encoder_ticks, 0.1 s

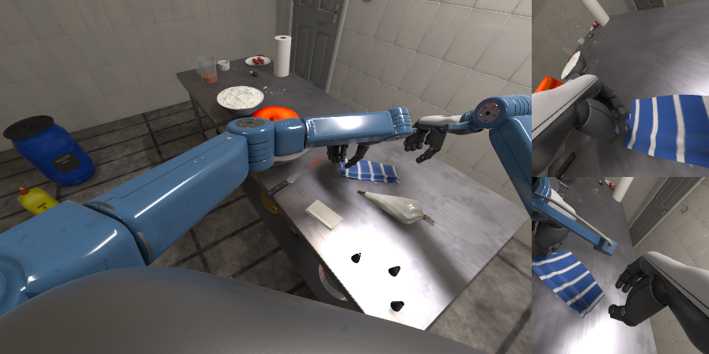R joints 46 44 -29 88 56 -75 1, 851 -395 118, 0 0 -100, 94 33 0, 44, tips 22 34 177, 30 99 178, 6 100 178, -17 100 172, -39 102 155. L joints 75 -9 -85 56 40 -99 96, 827 -155 41, -9 8 -99, -81 -58 3, 19, tips 22 -47 176, 30 -87 178, 6 -87 178, -18 -88 173, -39 -91 155. Torso joints 381. Camera 136 14 653, 65 16 -75, 23 -97 0
2576,2553,1716,3052,2683,1193,2060,44,22,34,177,30,99,178,6,100,178,-17,100,172,-39,102,155,2903,1949,1079,2686,2500,922,3140,19,22,-47,176,30,-87,178,6,-87,178,-18,-88,173,-39,-91,155,381

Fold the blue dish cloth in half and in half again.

2576,2553,1716,3052,2684,1192,2060,44,22,34,177,30,99,178,6,100,178,-17,100,172,-39,103,155,2907,1936,1073,2662,2522,908,3169,9,22,-52,175,30,-83,177,6,-86,177,-18,-88,173,-39,-91,155,380
